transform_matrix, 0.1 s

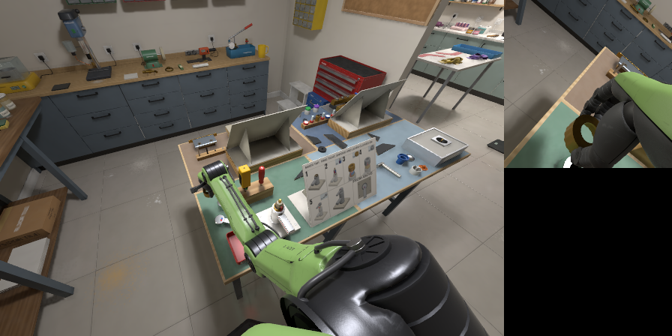R 637 -162 151, -1 -1 -100, 100 -1 -1, 39, tips 15 18 125, 24 72 126, 5 73 125, -10 43 56. Base. Head -33 46. Camera 118 -44 804, 58 -38 -72, -55 -84 0
matrix: 0.011 1.000 -0.014 0.637 1.000 -0.011 -0.006 -0.162 -0.006 -0.014 -1.000 0.151; gripper: 0.039; thumb: 0.015 0.018 0.125; index: 0.024 0.072 0.126; middle: 0.005 0.073 0.125; ring: -0.010 0.043 0.056
base: 0.000 0.000 0.000
head: -0.581 0.801

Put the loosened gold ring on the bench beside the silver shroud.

matrix: -0.023 1.000 -0.006 0.647 1.000 0.023 -0.011 -0.152 -0.011 -0.006 -1.000 0.102; gripper: 0.025; thumb: 0.019 0.059 0.110; index: 0.021 0.050 0.120; middle: 0.005 0.051 0.117
head: -0.578 0.800
